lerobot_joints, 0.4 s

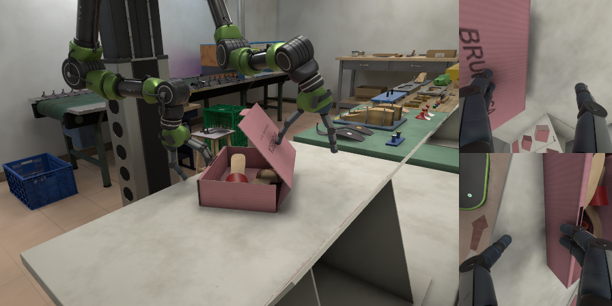R joints -10 -29 116 -2 -97 -13, 318 -171 847, 46 19 -87, 80 33 50, 78, tips 0 -48 146, 12 47 147, -12 46 147. L joints -28 28 70 -23 -75 -126, 611 -41 939, -10 -11 -99, 92 38 -14, 126, tips 0 75 146, 12 -74 146, -12 -74 147. Torso joints 734. Base. Camera 924 -817 1213, -56 76 -34, 81 58 -4
{"right_j1.pos": -9.6, "right_j2.pos": -28.8, "right_j3.pos": 116.3, "right_j4.pos": -2.3, "right_j5.pos": -97.1, "right_j6.pos": -12.7, "right_grip.pos": 61, "right_thumb_x.pos": 0.0, "right_thumb_y.pos": -48.2, "right_thumb_z.pos": 145.8, "right_index_x.pos": 11.5, "right_index_y.pos": 46.5, "right_index_z.pos": 146.5, "right_middle_x.pos": -11.5, "right_middle_y.pos": 46.3, "right_middle_z.pos": 146.8, "left_j1.pos": -28.4, "left_j2.pos": 27.9, "left_j3.pos": 69.7, "left_j4.pos": -23.3, "left_j5.pos": -74.9, "left_j6.pos": -126.2, "left_grip.pos": 100, "left_thumb_x.pos": 0.0, "left_thumb_y.pos": 75.1, "left_thumb_z.pos": 145.9, "left_index_x.pos": 11.5, "left_index_y.pos": -74.4, "left_index_z.pos": 146.4, "left_middle_x.pos": -11.5, "left_middle_y.pos": -73.8, "left_middle_z.pos": 146.7, "t1.pos": 734.0, "forward.pos": 0.0, "left.pos": 0.0, "turn_left.pos": 0.0}

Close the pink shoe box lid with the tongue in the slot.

{"right_j1.pos": -9.6, "right_j2.pos": -28.8, "right_j3.pos": 116.3, "right_j4.pos": -2.3, "right_j5.pos": -97.3, "right_j6.pos": -12.7, "right_grip.pos": 62, "right_thumb_x.pos": 0.0, "right_thumb_y.pos": -47.9, "right_thumb_z.pos": 145.8, "right_index_x.pos": 11.5, "right_index_y.pos": 47.1, "right_index_z.pos": 146.5, "right_middle_x.pos": -11.5, "right_middle_y.pos": 48.3, "right_middle_z.pos": 145.9, "left_j1.pos": -28.7, "left_j2.pos": 27.8, "left_j3.pos": 64.0, "left_j4.pos": -24.6, "left_j5.pos": -69.6, "left_j6.pos": -123.3, "left_grip.pos": 100, "left_thumb_x.pos": 0.0, "left_thumb_y.pos": 75.1, "left_thumb_z.pos": 145.9, "left_index_x.pos": 11.5, "left_index_y.pos": -73.4, "left_index_z.pos": 147.4, "left_middle_x.pos": -11.5, "left_middle_y.pos": -73.7, "left_middle_z.pos": 146.4, "t1.pos": 733.9, "forward.pos": 0.0, "left.pos": 0.0, "turn_left.pos": 0.0}
